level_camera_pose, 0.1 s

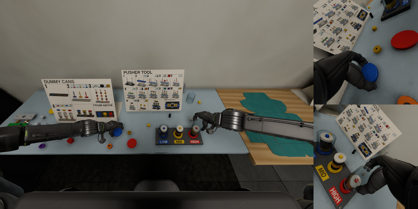R 232 511 286, -2 100 -1, -35 0 94, 52, tips 12 7 105, 20 71 105, 5 71 105, -8 35 47, -18 35 43. L -256 636 300, 0 100 0, -64 0 -77, 57, tips 13 -4 105, 20 -73 105, 5 -74 105, -9 -34 56, -18 -33 50. Base. Head 0 50. Camera 651, 0 77 64, 100 0 0
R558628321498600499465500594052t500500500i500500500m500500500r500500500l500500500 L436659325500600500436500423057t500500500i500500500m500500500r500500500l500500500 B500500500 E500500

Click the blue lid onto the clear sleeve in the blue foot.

R558638321498600499465500594037t501516499i499492500m500493499r500500501 L436659325500600500436500423039t500497500i500505500m500505500
